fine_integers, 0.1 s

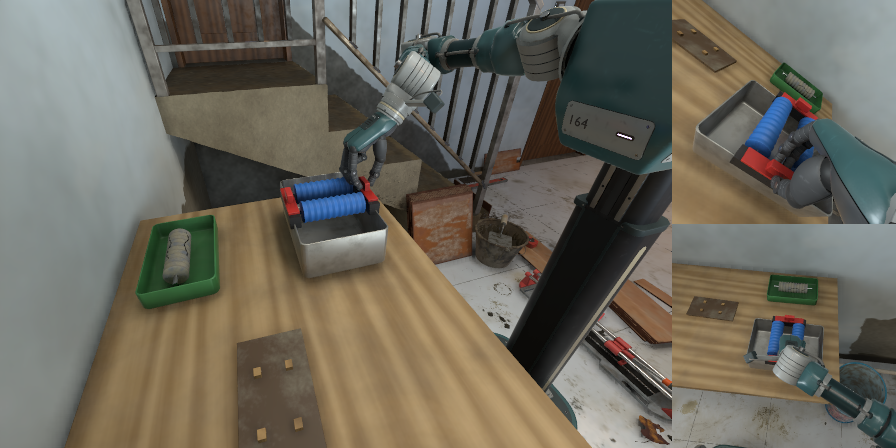R 420 -191 123, 2 5 -100, 100 3 2, 13, tips 14 32 124, 23 60 125, 6 60 125, -10 43 56, -22 42 51. Camera 646 363 432, -23 -79 -57, -96 29 -1
42043,-19083,12342,-21694,-22416,-757,1324,1424,3216,12406,2304,6036,12471,586,6044,12486,-1020,4254,5592,-2189,4183,5084

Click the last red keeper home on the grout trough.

42029,-19075,12348,-21691,-22418,-761,2249,1427,2756,12406,2304,6541,12470,586,6587,12478,-1020,4204,5942,-2189,4083,5384
